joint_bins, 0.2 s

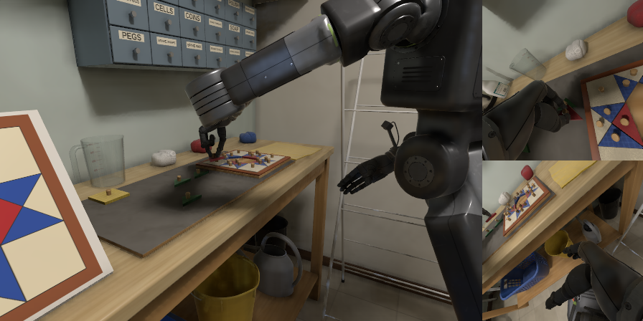R joints -16 26 -28 118 43 -45 57, 255 -8 -9, -20 87 -45, 91 -1 -42, 96, tips 15 -12 123, 21 106 124, 4 106 125, -13 107 122, -28 104 102. L joints 44 53 -53 100 28 -93 91, 485 379 83, 0 0 -100, -57 -82 0, 1, tips 15 -34 124, 16 -57 126, 7 -44 68, -10 -41 61, -21 -40 55. Torso joints 397. Base. Camera -390 665 305, 88 -39 -26, -41 -91 -1

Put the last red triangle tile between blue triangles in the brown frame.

128 128 128 128 128 128 128 255 128 128 128 128 128 128 128 128 128 128 128 128 128 128 128 146 93 121 96 118 119 126 0 128 128 128 128 128 128 128 128 128 128 128 128 128 128 128 128 128 128 128
